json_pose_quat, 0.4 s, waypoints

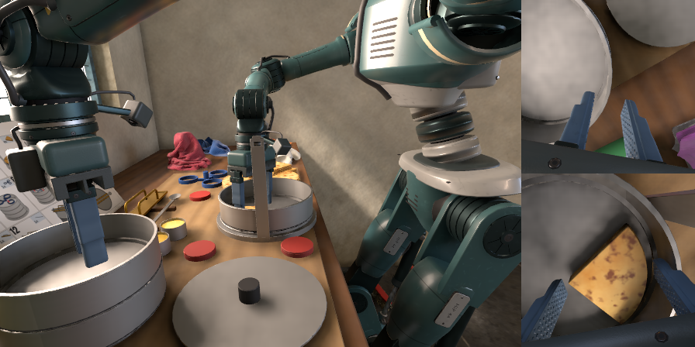R 390 75 63, 4 6 -100, 51 86 7, 91. L 540 396 152, 0 0 -100, -70 71 -1, 30. Base. Camera 333 678 306, 6 -96 -28, -100 -5 -6
{"right": {"position": [0.390, 0.075, 0.063], "rotation": [0.010, 0.264, 0.964, 0.033], "gripper": 0.091}, "left": {"position": [0.540, 0.396, 0.152], "rotation": [0.001, -0.378, 0.926, -0.003], "gripper": 0.030}, "base": [0.000, 0.000, 0.000]}

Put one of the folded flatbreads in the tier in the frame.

{"right": {"position": [0.388, 0.042, 0.063], "rotation": [-0.007, 0.263, 0.964, -0.023]}}
